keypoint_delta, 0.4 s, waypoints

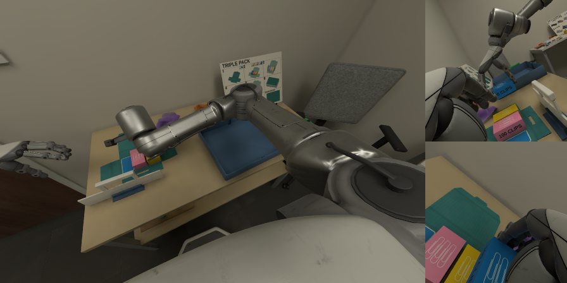R -264 466 364, 0 100 0, -45 0 89, 89, tips 10 0 135, 25 104 136, 7 105 136, -11 104 132. L -547 434 240, 51 86 6, -77 49 -40, 104, tips 9 10 133, 25 -112 135, 6 -112 136, -11 -113 131. Base. Camera 585, 0 78 63, 100 0 0

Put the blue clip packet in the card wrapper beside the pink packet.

R374539469491500513504499486t497530500i499485502m500493499r500495501 L500500500t501500501i500500500m500500499r500500500 B500500500
